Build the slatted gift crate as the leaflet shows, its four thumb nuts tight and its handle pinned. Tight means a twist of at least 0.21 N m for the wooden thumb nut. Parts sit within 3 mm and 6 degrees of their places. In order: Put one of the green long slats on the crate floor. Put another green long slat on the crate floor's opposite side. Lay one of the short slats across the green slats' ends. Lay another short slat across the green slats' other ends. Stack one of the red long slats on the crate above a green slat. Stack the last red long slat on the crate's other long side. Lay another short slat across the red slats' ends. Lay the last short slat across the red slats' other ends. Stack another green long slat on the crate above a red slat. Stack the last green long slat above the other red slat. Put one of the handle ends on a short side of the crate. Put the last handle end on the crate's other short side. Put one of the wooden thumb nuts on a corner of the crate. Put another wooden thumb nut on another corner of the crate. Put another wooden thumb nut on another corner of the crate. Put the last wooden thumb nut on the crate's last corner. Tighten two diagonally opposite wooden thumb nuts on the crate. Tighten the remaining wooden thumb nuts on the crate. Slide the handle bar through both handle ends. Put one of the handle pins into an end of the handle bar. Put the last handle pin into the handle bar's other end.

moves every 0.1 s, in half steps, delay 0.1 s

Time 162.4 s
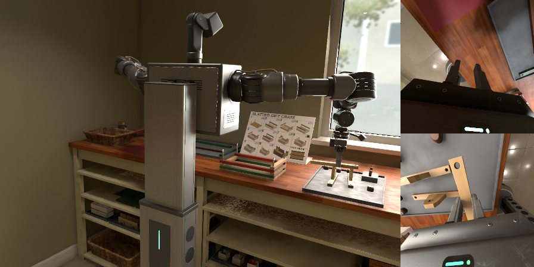C511 R656599592500600500460500408021e642508537 L444578722500600500597500523033e391493700

R399478573499464502500
R397486576499464502500
R400490579500464500500e498474592
R402492575502464501500e490466601
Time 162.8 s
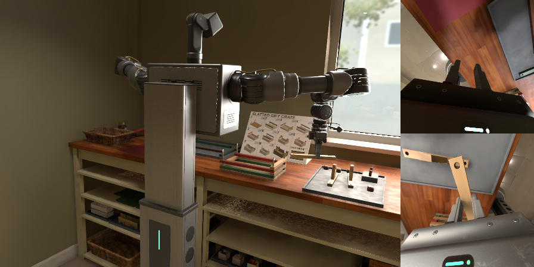C511 R634594608500600500486500401021e643504550 L444578722500600500597500522033e391493700

R405492575502464501500
R402492575499464502500
R401494574499464502500
R402492572500466500500
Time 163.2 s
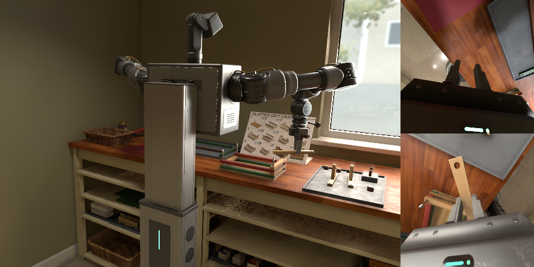C511 R615592623500600499510499401021e641499571 L444578722500600500597500523033e391493700

R402490572502464501500e458484607
R405486572502464501500
R408488574500464500500
R407490579500466500500
